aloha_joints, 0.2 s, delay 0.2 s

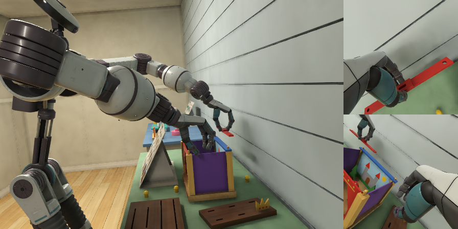R joints 103 70 -113 128 19 -36 72, 612 -216 1005, 28 12 -95, 87 39 30, 27, tips 22 34 153, 30 81 155, 6 81 154. L joints 114 46 -123 93 -121 41 -114, 815 268 985, 1 0 -100, -100 2 -1, 19, tips 22 -38 153, 29 -77 154, 6 -77 155. Torso joints 538. Base. Camera 473 -1225 1252, 4 99 -11, 100 -5 -9
[1.996, 0.804, -2.154, 1.616, -2.118, 0.715, -1.997, 0.16, 0.022, -0.038, 0.153, 0.029, -0.077, 0.154, 0.006, -0.077, 0.155, 1.796, 1.226, -1.979, 2.231, 0.331, -0.630, 1.264, 0.22, 0.022, 0.034, 0.153, 0.030, 0.081, 0.155, 0.006, 0.081, 0.154, 0.538, 0.000, 0.000, 0.000]

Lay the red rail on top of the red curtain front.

[2.074, 0.795, -2.137, 1.771, -2.142, 0.843, -1.895, 0.03, 0.023, -0.055, 0.148, 0.029, -0.066, 0.151, 0.006, -0.070, 0.152, 1.801, 1.228, -1.979, 2.233, 0.335, -0.631, 1.260, 0.22, 0.022, 0.034, 0.153, 0.030, 0.082, 0.154, 0.006, 0.081, 0.154, 0.536, 0.000, 0.000, 0.000]
